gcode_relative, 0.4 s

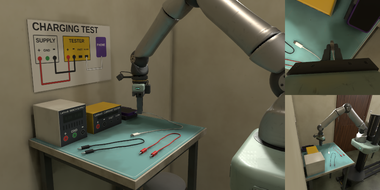R 603 -114 63, 0 0 -100, 46 -89 0, 11. Base. Camera 3 710 341, 57 -80 -20, -82 -58 0

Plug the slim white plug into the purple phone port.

G91 G1 X9.1 Y-27.5 Z-7.7 A-0.2 B-0.3 C-14.1 S5.3
